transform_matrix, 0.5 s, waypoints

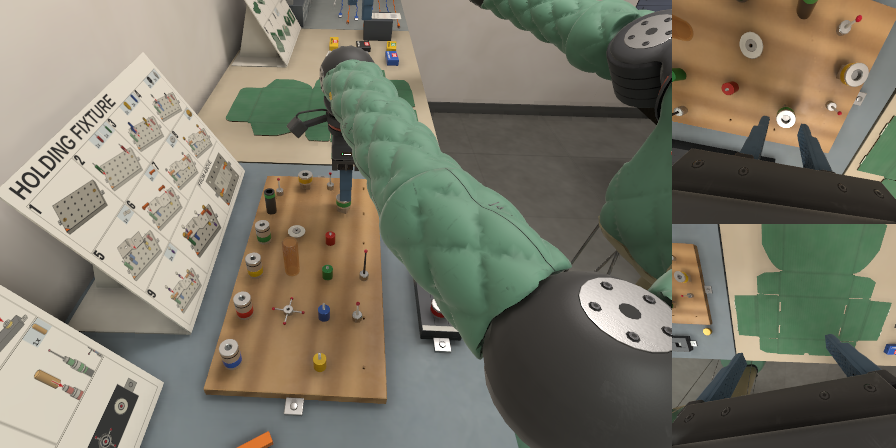R 528 -613 273, 0 0 -100, 0 -100 0, 110. L 643 -251 60, -1 0 -100, -25 -97 0, 41. Base. Camera 799 336 516, -17 -72 -67, -97 22 1
right matrix: 1.000 0.000 -0.003 0.528 0.000 -1.000 0.002 -0.613 -0.003 -0.002 -1.000 0.273; gripper: 0.110
left matrix: 0.967 -0.255 -0.005 0.643 -0.255 -0.967 0.001 -0.251 -0.005 0.000 -1.000 0.060; gripper: 0.041
base: 0.000 0.000 0.000

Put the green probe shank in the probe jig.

right matrix: 1.000 0.000 -0.003 0.528 0.000 -1.000 0.001 -0.612 -0.003 -0.001 -1.000 0.273
left matrix: 0.967 -0.254 -0.001 0.644 -0.254 -0.967 -0.003 -0.254 0.000 0.003 -1.000 0.054
base: 0.000 0.000 -0.001
